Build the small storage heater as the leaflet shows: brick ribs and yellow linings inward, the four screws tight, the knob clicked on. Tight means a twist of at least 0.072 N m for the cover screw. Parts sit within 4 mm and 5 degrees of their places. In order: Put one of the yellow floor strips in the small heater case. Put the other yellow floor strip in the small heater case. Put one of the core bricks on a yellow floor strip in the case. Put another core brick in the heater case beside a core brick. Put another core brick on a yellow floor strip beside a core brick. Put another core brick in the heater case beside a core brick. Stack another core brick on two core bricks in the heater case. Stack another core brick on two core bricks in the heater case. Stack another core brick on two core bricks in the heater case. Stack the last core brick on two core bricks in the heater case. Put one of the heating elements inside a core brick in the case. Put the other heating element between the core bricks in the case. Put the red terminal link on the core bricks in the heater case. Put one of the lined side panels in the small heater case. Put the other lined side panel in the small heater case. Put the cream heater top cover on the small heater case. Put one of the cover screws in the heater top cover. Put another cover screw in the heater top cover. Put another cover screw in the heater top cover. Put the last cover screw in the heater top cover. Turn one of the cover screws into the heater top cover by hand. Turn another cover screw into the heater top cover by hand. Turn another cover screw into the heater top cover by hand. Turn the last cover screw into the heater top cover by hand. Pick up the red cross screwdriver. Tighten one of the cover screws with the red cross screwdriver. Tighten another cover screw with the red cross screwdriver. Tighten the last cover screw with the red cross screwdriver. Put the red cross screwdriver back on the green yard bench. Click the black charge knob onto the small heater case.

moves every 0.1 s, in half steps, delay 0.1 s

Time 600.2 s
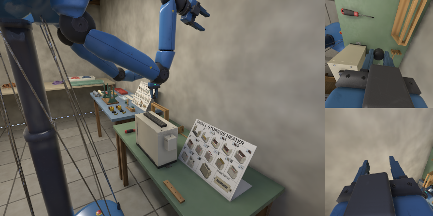C519 R553467483579536549469593481060e497524450 L480596600500600501587499550031e423539547

B490489500
B494494500
hold
hold
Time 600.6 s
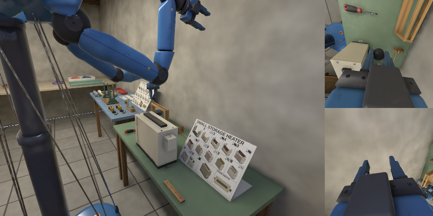C519 R552467477579536549469593481060e495524442 L479597594500600500587499550031e421539540

hold
hold
hold
hold
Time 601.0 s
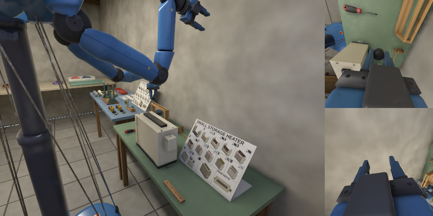C519 R552467479579536549469593480060e495524443 L479597595500600500587500550031e421539540

R499498496 L513496481
L528498464
R500496502 L546500442
L559498424
